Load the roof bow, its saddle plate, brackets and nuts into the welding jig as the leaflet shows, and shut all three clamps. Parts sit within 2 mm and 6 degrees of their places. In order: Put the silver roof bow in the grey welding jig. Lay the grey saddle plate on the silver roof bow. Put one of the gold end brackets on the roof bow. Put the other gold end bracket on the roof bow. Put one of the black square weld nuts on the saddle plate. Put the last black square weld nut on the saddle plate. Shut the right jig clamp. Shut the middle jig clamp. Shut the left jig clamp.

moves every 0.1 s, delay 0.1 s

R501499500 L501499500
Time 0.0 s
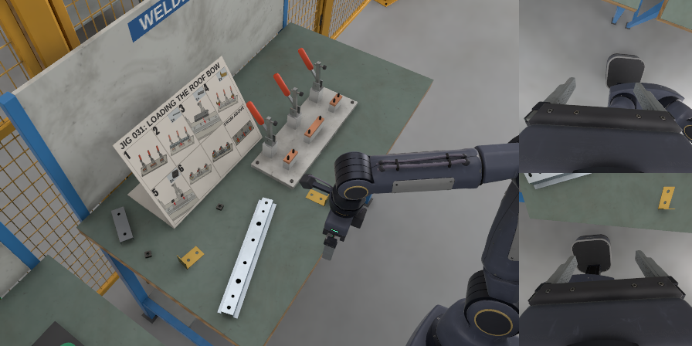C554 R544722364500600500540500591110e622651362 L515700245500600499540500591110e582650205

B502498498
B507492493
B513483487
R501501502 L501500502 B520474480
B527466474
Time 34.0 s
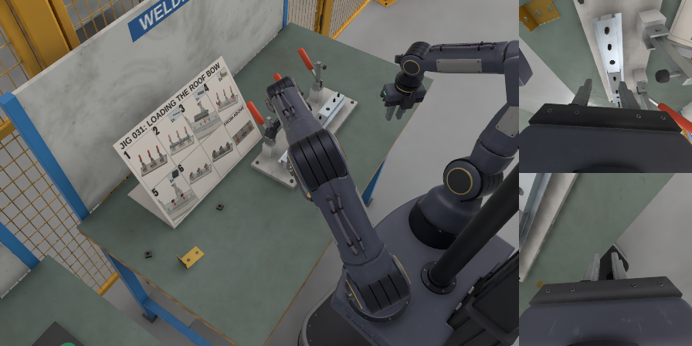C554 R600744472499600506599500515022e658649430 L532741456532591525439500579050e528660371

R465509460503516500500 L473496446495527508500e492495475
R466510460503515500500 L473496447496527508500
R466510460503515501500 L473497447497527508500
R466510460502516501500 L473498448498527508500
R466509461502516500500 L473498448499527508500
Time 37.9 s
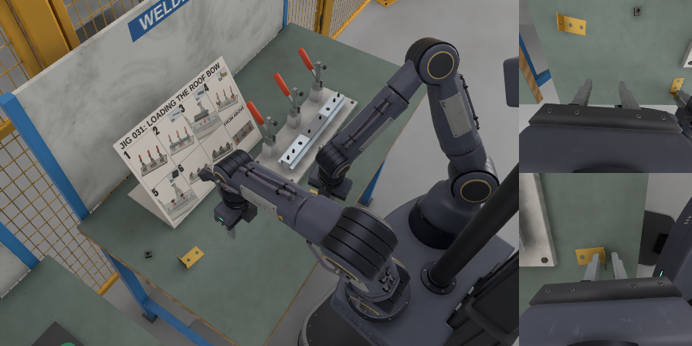C554 R551769418508598515587500451022e597662442 L489736377500600499563501578050e539650323

hold
hold
hold
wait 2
R501493500
R501485500
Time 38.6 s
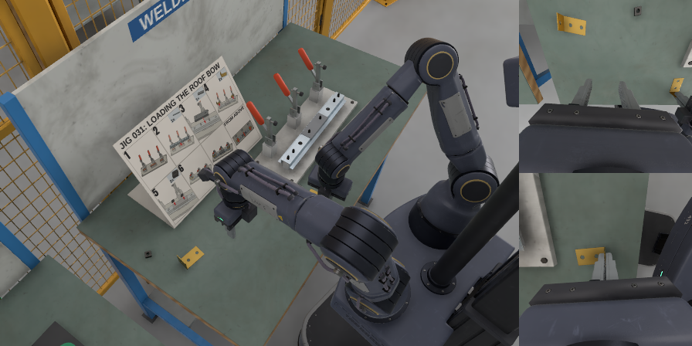C554 R551769418509598515587500451002e597662442 L489736377500600499563501578050e539650323

R502475504
R503468510500498500500
R505467523500494500500
R508471536500488500500
R509480547500482500500
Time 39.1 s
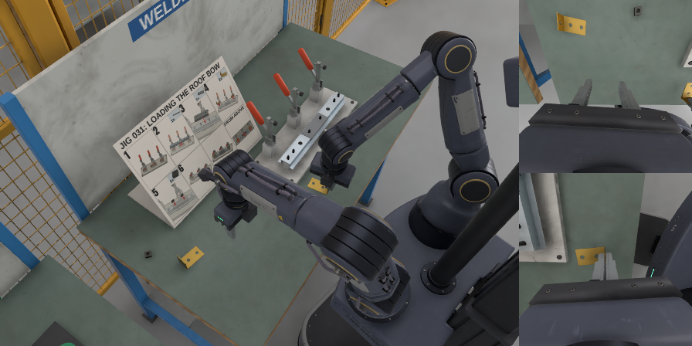C554 R551757423508598516589500455001e607657443 L489736377500600499563500578050e539650323

R510488552500477500500
R511493553500474500500e531502518
R511495552501474500500
R511495552501474500500
R510494553501474500500
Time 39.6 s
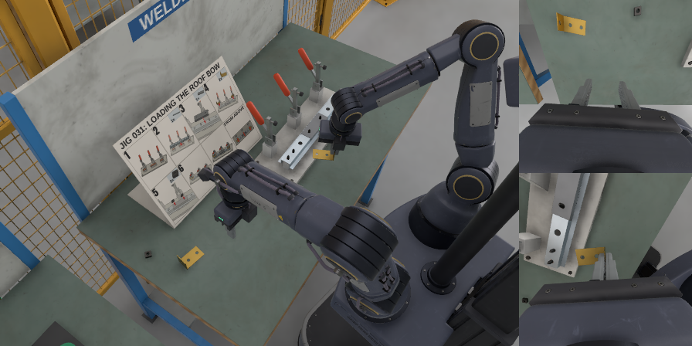C554 R556750449501599517600500493001e624656451 L489736377500600499563501578050e539650323

R510494552500474500500
R511494554500473500500
R512495553501474500500
R512495553501474500500
R511495552501474500500
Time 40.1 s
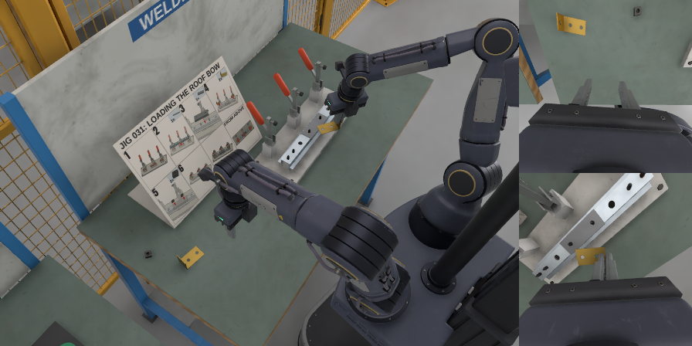C554 R561748477493599516592501539001e636658456 L489736377500600499563501578050e539650323

R511495552500474500500e512514519
R511495553501474500500e510517521
R511496551501476500500e507518521
R510496545501481500500
R509496538500488500500
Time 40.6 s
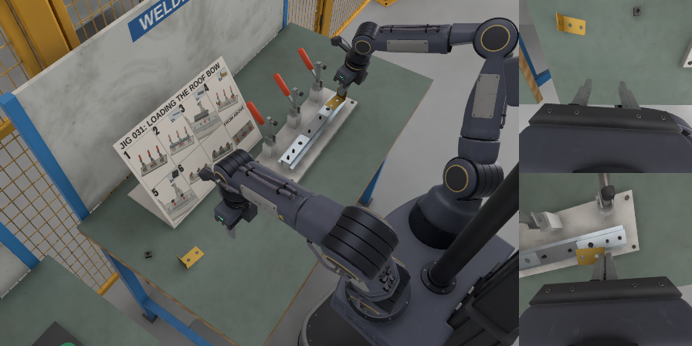C554 R567745505486598511565500576001e642666466 L489736377500600499563501578050e539650323

R506501526500494500500
R504507516
R502510506
R501510502
R500507499501500500500
